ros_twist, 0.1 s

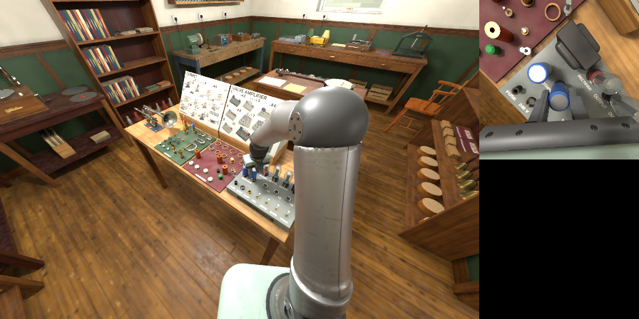R 513 127 126, 14 5 -99, 37 -93 0, 30. Head 5 46. Camera 13 156 718, 70 6 -72, 8 -100 0

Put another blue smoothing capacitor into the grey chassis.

twist: {linear: {x: -0.005, y: -0.005, z: -0.010}, angular: {x: 0.00, y: 0.00, z: 0.00}}
gripper: {position: 0.022}
head: {pan: 0.00, tilt: 0.00}
